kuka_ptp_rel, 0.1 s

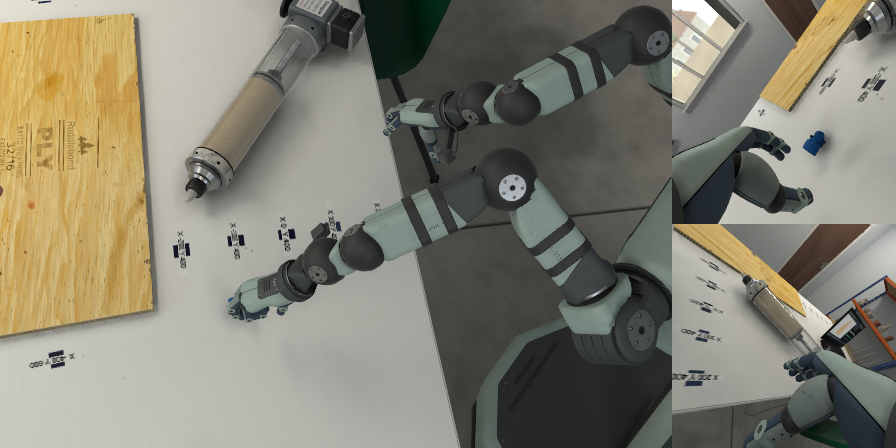R joints 138 -10 62 81 62 -16 2, 523 75 136, 0 0 -100, 100 0 0, 81, tips 13 -10 103, 18 89 104, 3 89 105, -11 90 102. L joints 131 -6 -53 92 -32 -11 33, 550 461 76, -1 0 -100, -78 -63 1, 49, tips 13 -9 105, 20 -70 105, 5 -70 105, -8 -34 55. Torso joints 505. Camera 38 1114 1679, 27 -45 -85, -81 -58 5

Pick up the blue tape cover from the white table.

R: PTP_REL {A1 0.01, A2 0.03, A3 0.01, A4 0.05, A5 0.00, A6 0.02, A7 0.02}
L: PTP_REL {A1 -1.96, A2 0.54, A3 1.39, A4 -4.48, A5 2.42, A6 -3.01, A7 4.18}
L: GRIP(49.8)
